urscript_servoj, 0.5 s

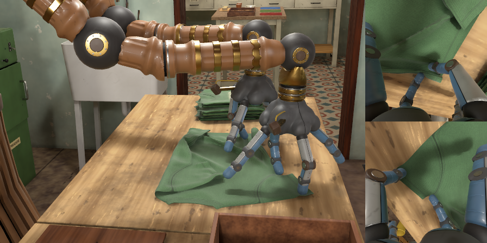R joints 3 39 -10 53 5 -93 -104, 796 -226 18, -4 -2 -100, -32 95 0, 84, tips 0 -79 179, 143 0 161, 0 25 179, -145 0 157. L joints -17 35 -4 58 2 -95 -10, 744 11 18, -3 2 -100, -86 51 3, 22, tips 0 21 178, 146 0 158, 1 -21 177, -146 0 158. Torso joints 485. Camera 610 -1205 500, -5 94 -34, 100 4 -3
servoj([0.0547, 0.6731, -0.1733, 0.9236, 0.0935, -1.6287, -1.8148]) # right
rq_move(145) # right
set_thumb([0.000, -0.079, 0.179]) # right
set_index([0.143, 0.000, 0.161]) # right
set_middle([0.000, 0.025, 0.179]) # right
set_ring([-0.145, 0.000, 0.157]) # right
servoj([-0.2990, 0.6152, -0.0742, 1.0165, 0.0355, -1.6556, -0.1746]) # left
rq_move(226) # left
set_thumb([0.000, 0.021, 0.178]) # left
set_index([0.146, 0.000, 0.158]) # left
set_middle([0.001, -0.021, 0.177]) # left
set_ring([-0.146, 0.000, 0.158]) # left
set_torso([0.485])

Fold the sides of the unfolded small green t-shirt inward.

servoj([0.0560, 0.6676, -0.1725, 0.9283, 0.0944, -1.6293, -1.8155]) # right
rq_move(178) # right
set_thumb([0.000, -0.055, 0.179]) # right
set_index([0.146, 0.000, 0.157]) # right
set_middle([0.000, 0.022, 0.179]) # right
set_ring([-0.146, 0.000, 0.157]) # right
servoj([-0.2977, 0.6111, -0.0743, 1.0213, 0.0349, -1.6583, -0.1754]) # left
rq_move(255) # left
set_thumb([0.000, 0.012, 0.174]) # left
set_index([0.132, 0.000, 0.169]) # left
set_middle([0.000, -0.008, 0.172]) # left
set_ring([-0.131, 0.000, 0.169]) # left
